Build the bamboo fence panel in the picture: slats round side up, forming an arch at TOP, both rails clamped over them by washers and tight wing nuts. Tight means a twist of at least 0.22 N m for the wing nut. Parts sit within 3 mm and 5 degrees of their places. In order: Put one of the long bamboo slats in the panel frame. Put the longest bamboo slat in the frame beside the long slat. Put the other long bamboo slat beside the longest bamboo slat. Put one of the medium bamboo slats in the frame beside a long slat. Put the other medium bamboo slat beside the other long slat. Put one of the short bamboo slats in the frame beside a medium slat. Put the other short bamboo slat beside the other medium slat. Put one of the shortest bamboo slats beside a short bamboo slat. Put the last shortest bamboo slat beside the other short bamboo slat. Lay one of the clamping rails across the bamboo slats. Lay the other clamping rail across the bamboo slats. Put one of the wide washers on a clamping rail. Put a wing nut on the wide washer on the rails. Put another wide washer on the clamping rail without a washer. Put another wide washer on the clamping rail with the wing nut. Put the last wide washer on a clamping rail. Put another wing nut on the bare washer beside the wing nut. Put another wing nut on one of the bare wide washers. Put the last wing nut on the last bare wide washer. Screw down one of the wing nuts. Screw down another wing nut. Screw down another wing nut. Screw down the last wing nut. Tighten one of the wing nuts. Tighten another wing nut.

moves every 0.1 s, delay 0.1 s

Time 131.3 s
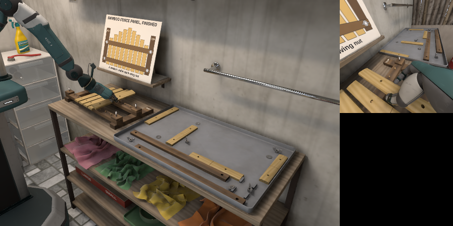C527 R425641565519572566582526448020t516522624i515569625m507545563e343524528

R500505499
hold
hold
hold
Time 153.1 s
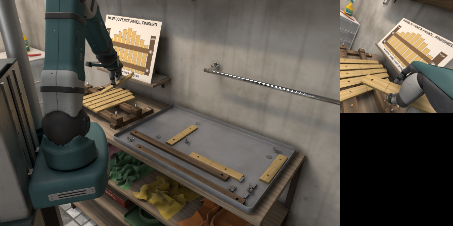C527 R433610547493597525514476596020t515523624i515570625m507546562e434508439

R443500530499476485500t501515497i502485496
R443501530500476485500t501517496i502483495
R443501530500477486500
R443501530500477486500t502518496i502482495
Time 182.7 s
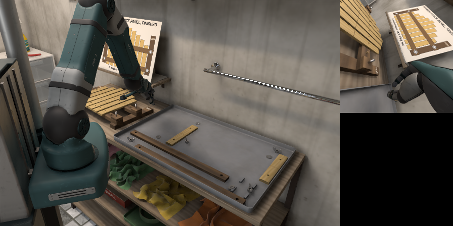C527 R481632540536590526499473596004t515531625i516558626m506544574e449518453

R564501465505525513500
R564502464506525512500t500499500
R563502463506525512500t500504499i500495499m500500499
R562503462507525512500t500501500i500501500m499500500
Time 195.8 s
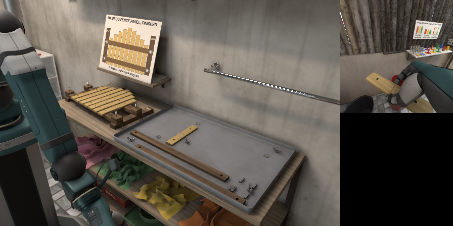C527 R477638356560580510516500401020t515522624i515570625m506545563e398528415

B421500500
B421500500
B420500501
B421500501
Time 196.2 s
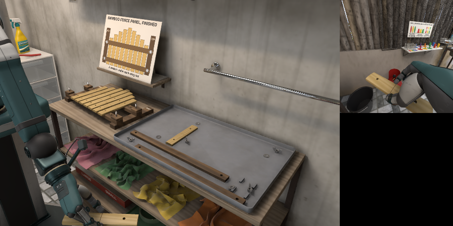C527 R452638377560580510517500401020t515522624i515570625m506545563e372528435

B422500500
B422500500
B423500500
B424500500
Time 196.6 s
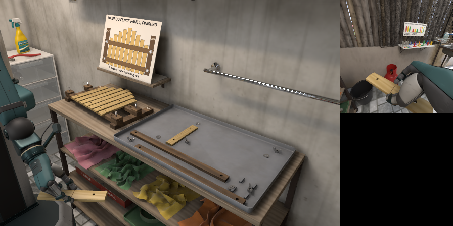C527 R430638395560580510517500401020t515522624i515570625m506545563e347528456

B427500500
B429500500
B431500500
B433500500
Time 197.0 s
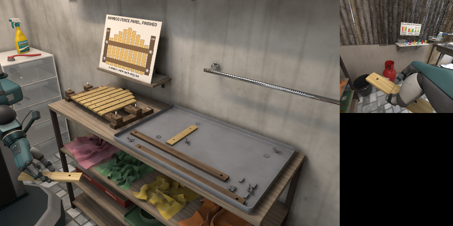C527 R403637417560580510517500401020t515522624i515570625m506545563e324528476

B437500501
B439500501
B442500500
B446500500
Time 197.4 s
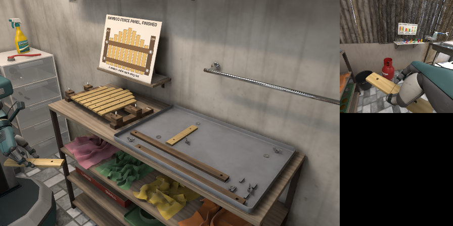C527 R383638434560580510517500401020t515522624i515570625m506545563e303528493

B450500500
B454500500
B458500500
B462500500
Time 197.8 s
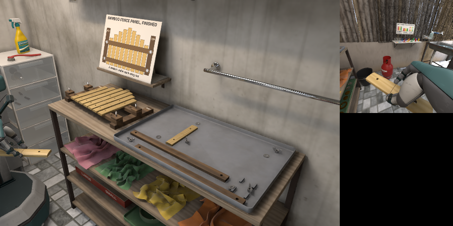C527 R366637447560580510517500401020t515522624i515570625m506545563e287528506

B467500500
B471500500
B475500500
B480500500
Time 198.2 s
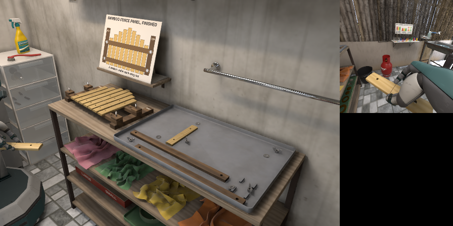C527 R355637457560580510517500401020t515522624i515570625m506545563e276528515

B485500500
B490500500
R500500500
B499500503
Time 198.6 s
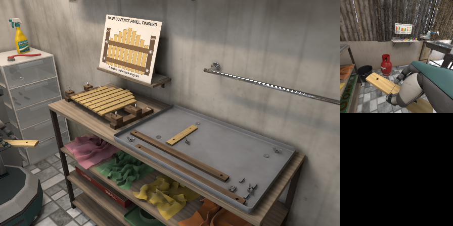C527 R350637461560580510517500401020t515522624i515570625m506545563e271528519

B500500510
B500500520
R500499501 B500500531
B500500541
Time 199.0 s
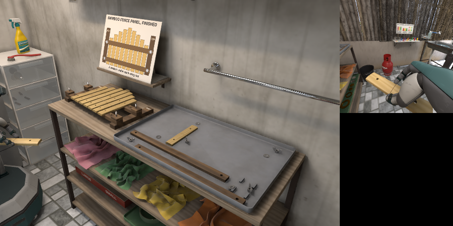C527 R352637463559580511518500402020t515522624i515570625m506545563e272528521

R501500501 B500500551
B500500559
B500500566
B500500572
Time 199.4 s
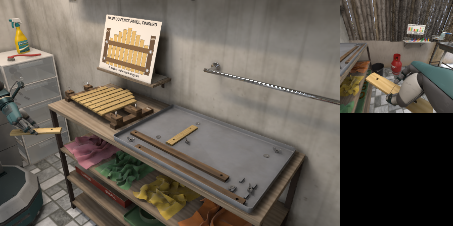C527 R366637486557580520533500406020t515522624i515570625m506545563e278528530

B500500578
R500500501 B500500581
B500500583
B500500585
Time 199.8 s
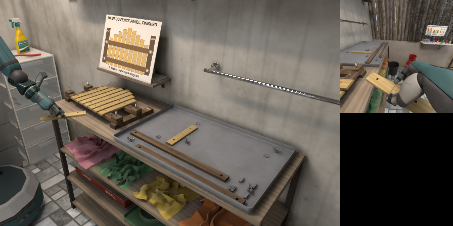C527 R379637516552580530550500413020t515522624i515570625m506545563e285528545

B500500585
R500499501 B500500583
R500499500500500500500 B500500580
B500500576
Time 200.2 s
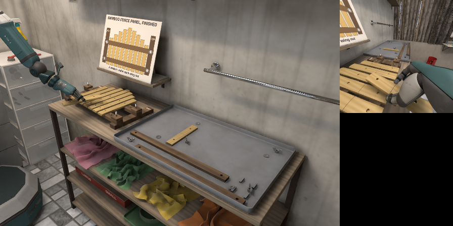C527 R388637563542580543572500430020t515522624i515570625m506545563e289528564

B500500570
B500500564
B500500557
R500500500 B500500548
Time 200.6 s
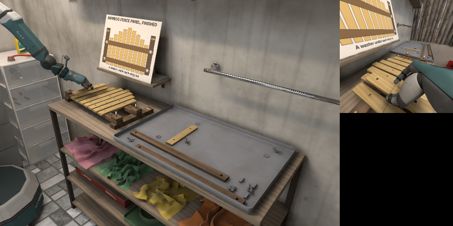C527 R386637599532580551584500446020t515522624i515570625m506545563e289528580

R500500499 B500500538
B500500528
B500500518
R500500499
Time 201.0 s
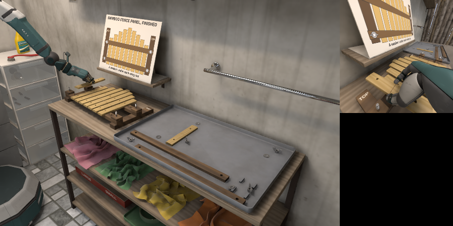C527 R381637619526580554590500456020t515522624i515570625m506545563e287528588

hold
hold
hold
hold
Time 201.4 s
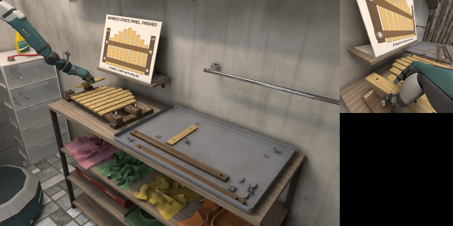C527 R380637621526580555591500458020t515522624i515570625m506545563e287528589

R487495483502503496500
R475492468504507493500
R474492465506508490500
R483498475506507489500t501511498i502489498
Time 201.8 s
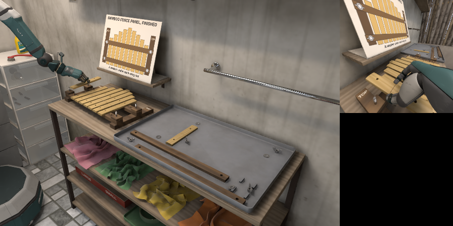C527 R374635613534576556588496452020t515522624i515569625m506545563e284525587

R492508487504504492500t501513497i502487497
R497515496t501515497i502485496
R500516499t500509498i501491498
R500513500
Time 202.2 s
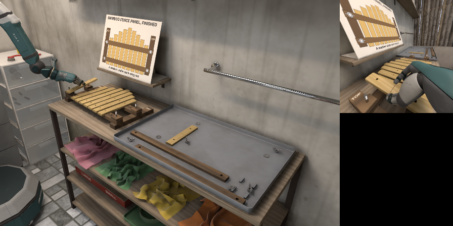C527 R372638608543569557585490448019t515523624i515569625m506545563e286527585

R500508500
R500505500
hold
hold
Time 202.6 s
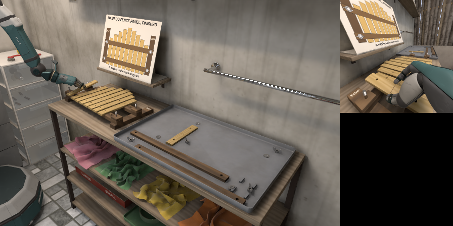C527 R372642608543569557585490448020t515522624i515569625m506545563e289529585

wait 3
R500499499
Rt502509499
hold
hold
